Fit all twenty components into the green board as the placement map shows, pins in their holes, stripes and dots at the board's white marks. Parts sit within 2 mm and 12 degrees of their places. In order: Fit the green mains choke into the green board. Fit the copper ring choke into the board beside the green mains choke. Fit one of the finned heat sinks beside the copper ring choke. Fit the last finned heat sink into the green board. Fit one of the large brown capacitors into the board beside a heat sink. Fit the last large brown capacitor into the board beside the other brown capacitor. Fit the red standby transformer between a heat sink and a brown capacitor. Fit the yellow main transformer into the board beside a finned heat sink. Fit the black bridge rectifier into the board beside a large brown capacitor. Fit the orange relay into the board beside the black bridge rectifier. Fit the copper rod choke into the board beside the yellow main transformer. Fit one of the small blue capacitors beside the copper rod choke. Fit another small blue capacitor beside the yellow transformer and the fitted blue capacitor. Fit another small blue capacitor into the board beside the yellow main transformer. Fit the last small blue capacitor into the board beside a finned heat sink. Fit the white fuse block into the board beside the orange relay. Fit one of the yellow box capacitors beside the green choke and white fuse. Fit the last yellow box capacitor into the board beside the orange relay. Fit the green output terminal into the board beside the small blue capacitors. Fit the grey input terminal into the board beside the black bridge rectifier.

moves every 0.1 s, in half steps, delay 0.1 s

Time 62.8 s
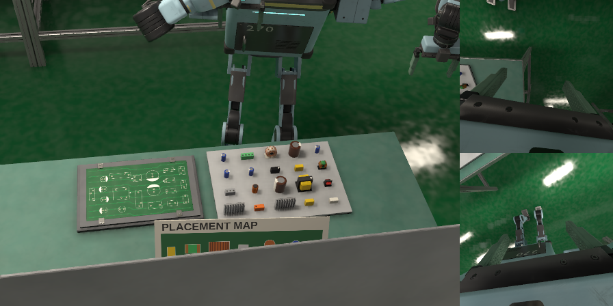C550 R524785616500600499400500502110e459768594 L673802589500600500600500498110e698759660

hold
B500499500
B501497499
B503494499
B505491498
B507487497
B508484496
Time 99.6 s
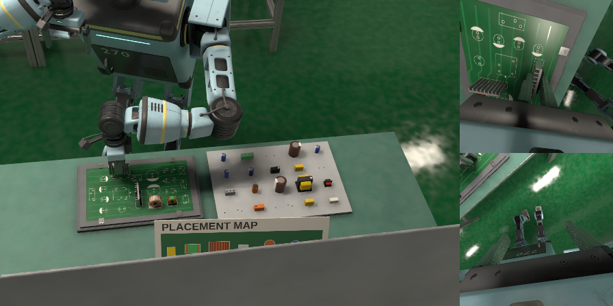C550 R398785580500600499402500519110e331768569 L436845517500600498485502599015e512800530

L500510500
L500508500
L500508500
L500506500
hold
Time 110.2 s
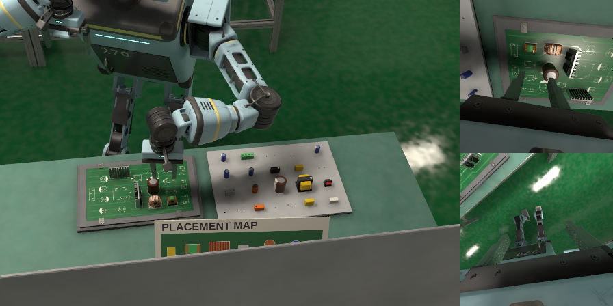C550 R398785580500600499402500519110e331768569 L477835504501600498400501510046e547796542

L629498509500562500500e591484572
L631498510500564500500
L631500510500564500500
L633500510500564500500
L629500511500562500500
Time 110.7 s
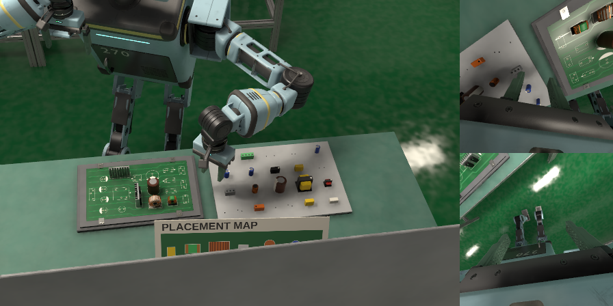C550 R398785580500600499402500519110e331768569 L513834507500600498423501563046e569792563

L629500509500564498500
L631500508500564498500
L623502509500560498500
L611510510502554498500
L583518506502540500500
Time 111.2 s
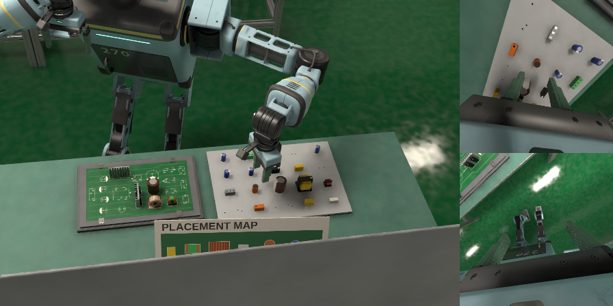C550 R398785580500600499402500519110e331768569 L547835509500600499469501595046e579789581

L550526504500524500500
L522522502500512498500
L508512501
hold
hold
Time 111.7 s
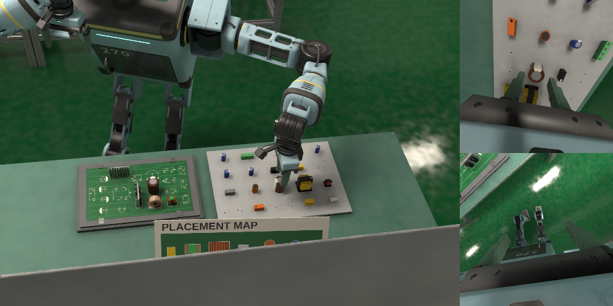C550 R398785580500600499402500519110e331768569 L556840510501600500485501599046e580789584

hold
L500512498500500500504
L500526498
L500534500
L500534500
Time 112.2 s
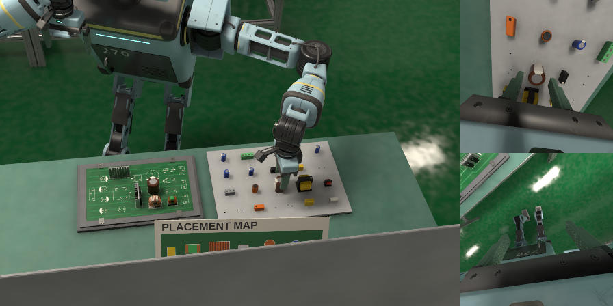C550 R398785580500600499402500519110e331768569 L556844510501600500485501599050e580789584

L500526502
L498516500
L500508500498500500503
hold
L500500500500500500494
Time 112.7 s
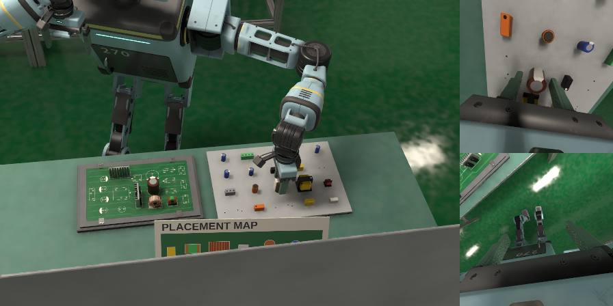C550 R398785580500600499402500519110e331768569 L556849510500600499485501599053e580790584

hold
hold
hold
hold
L500500500500500500460
L500500500500500500460
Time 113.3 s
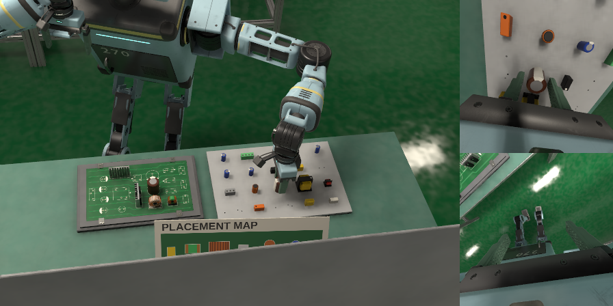C550 R398785580500600499402500519110e331768569 L556849510500600499485501599034e580790584

L500500500500500500466
hold
L500490500
L500474500
L490454501500496500500
L470438502500488502500
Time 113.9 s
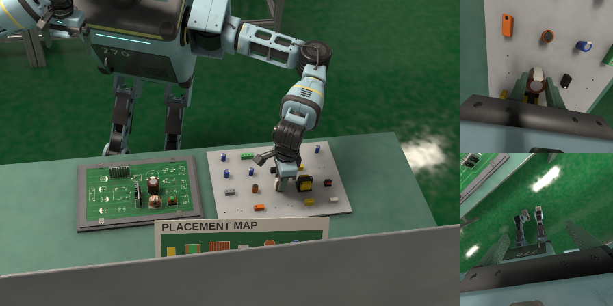C550 R398785580500600499402500519110e331768569 L556845510500600499484501599034e580789584

L442442504500474502500
L416468506502460500500
L394488506502450500500e485502459
L380498507500444500500e478504451
L376498509500442500500
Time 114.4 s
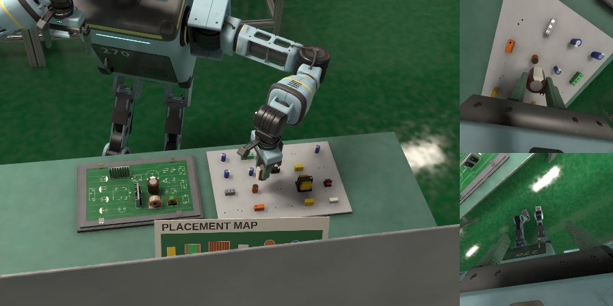C550 R398785580500600499402500519110e331768569 L535835511500600499453501588034e576790575

L374502511500442500500
L372500509500440500500
L374500509500440502500
L376500509500440502500
L376500509500440500500
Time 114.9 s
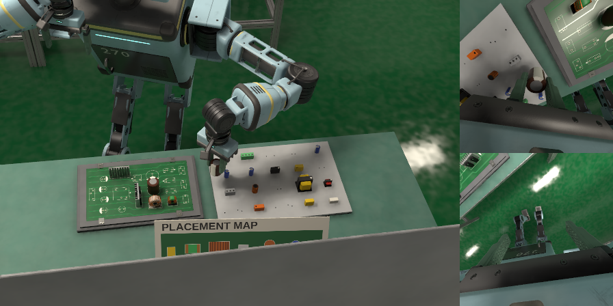C550 R398785580500600499402500519110e331768569 L502835514501600499414501550034e563794556

L374500509500440500500e416506424
L374502509500440500500e413502430
L384510508500444500500
L400524509500452502500
L424534508500464502500
